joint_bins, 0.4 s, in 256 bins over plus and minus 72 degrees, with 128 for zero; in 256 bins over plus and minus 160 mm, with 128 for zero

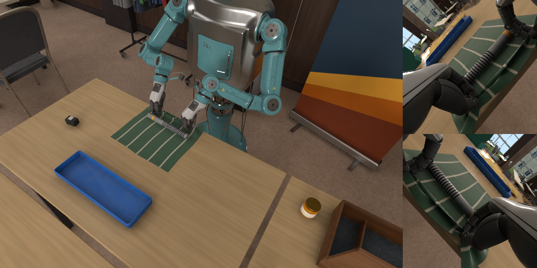R joints 37 26 -50 119 13 -89 48, 462 -93 857, 1 1 -100, 99 16 1, 0, tips 17 42 122, 21 57 124, 5 56 124. L joints 36 23 -49 118 12 -89 45, 463 84 856, 1 0 -100, -98 18 -1, 0, tips 16 -42 123, 21 -56 125, 5 -53 124. Torso joints 295. Base. Camera 1121 553 1691, -58 -35 -74, -56 83 4

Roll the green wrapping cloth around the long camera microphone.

129 127 128 130 128 125 128 0 128 128 128 128 128 128 128 128 128 129 128 128 130 129 125 128 0 128 128 128 128 128 128 128 128 128 128 128 128 128
